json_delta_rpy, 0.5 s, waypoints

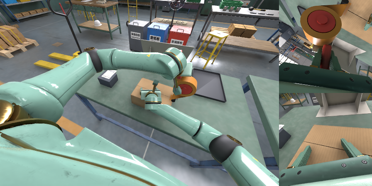R 531 148 879, 77 37 -52, 43 -90 0, 90. L 546 8 1059, 74 -21 -63, 0 95 -32, 22. Base. Head 25 52. Camera 137 31 1358, 56 27 -79, 43 -90 0

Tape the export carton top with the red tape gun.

{"right": {"position": {"x": -7.3, "y": -2.9, "z": 6.6}, "rotation": {"roll": -0.5, "pitch": 1.0, "yaw": -2.3}}, "left": {"position": {"x": 0.5, "y": 94.6, "z": -11.7}, "rotation": {"roll": -10.9, "pitch": 0.1, "yaw": 0.3}, "grip": 0.10}, "base": {"forward": -0.1, "left": 0.1, "turn_left": 0.0}}
